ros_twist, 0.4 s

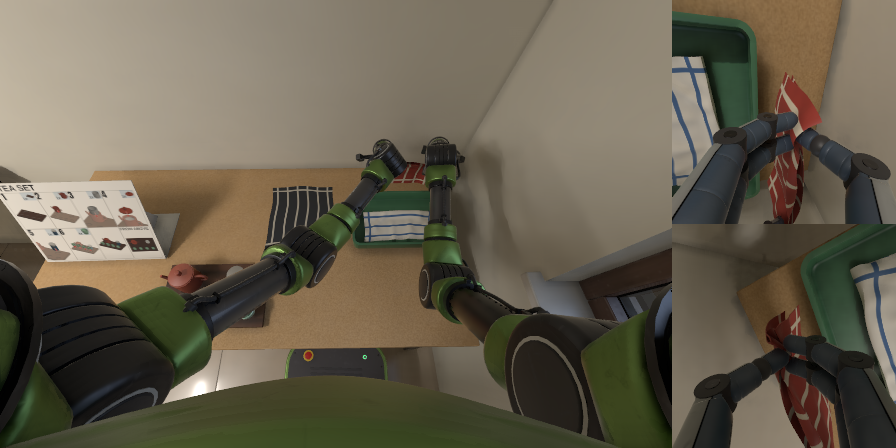R 738 -316 932, 31 -13 -94, -91 26 -33, 0, tips 0 -4 141, 12 8 144, -12 7 144. L 723 -138 931, 31 -4 -95, 95 1 31, 0, tips 0 17 142, 12 4 144, -12 5 143. Base. Camera 101 0 1655, 48 1 -88, 2 -100 0

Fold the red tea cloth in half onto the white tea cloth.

right_twist: {linear: {x: -0.033, y: -0.002, z: -0.087}, angular: {x: -0.02, y: -0.09, z: 0.04}}
right_gripper: {position: 0.000}
right_thumb: {thumb_x: 0.000, thumb_y: 0.000, thumb_z: 0.000}
right_index: {index_x: 0.000, index_y: -0.003, index_z: 0.001}
right_middle: {middle_x: 0.000, middle_y: 0.000, middle_z: 0.000}
left_twist: {linear: {x: -0.033, y: -0.001, z: -0.090}, angular: {x: -0.01, y: -0.11, z: 0.00}}
left_gripper: {position: 0.000}
left_thumb: {thumb_x: 0.000, thumb_y: 0.000, thumb_z: 0.000}
left_index: {index_x: 0.000, index_y: 0.000, index_z: 0.000}
left_middle: {middle_x: 0.000, middle_y: 0.000, middle_z: 0.000}
cmd_vel: {linear: {x: 0.000, y: 0.000}, angular: {z: 0.000}}
